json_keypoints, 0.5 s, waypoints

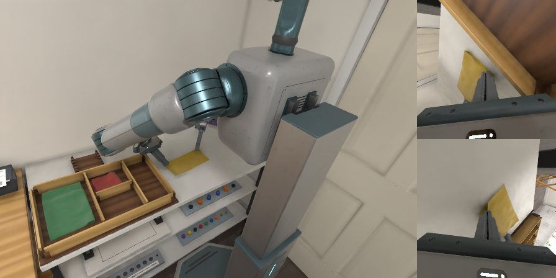R 560 -159 12, -39 47 -79, -62 50 61, 2. L 535 68 9, -35 -50 -79, 54 58 -61, 2. Base. Camera -319 550 855, 62 -56 -56, -60 -79 12
{"right": {"points": [606.6, -215.9, 107.2, 566.6, -164.5, 5.8, 553.1, -153.6, 18.9]}, "left": {"points": [577.2, 128.6, 103.9, 540.9, 74.7, 2.4, 529.2, 62.0, 15.6]}, "base": [0.0, 0.0, 0.000]}

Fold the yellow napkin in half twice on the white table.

{"right": {"points": [603.5, -213.1, 111.5, 568.4, -166.4, 4.7, 543.4, -145.9, 29.7]}, "left": {"points": [573.6, 125.0, 107.9, 542.2, 76.6, 0.8, 520.6, 53.0, 25.4]}}
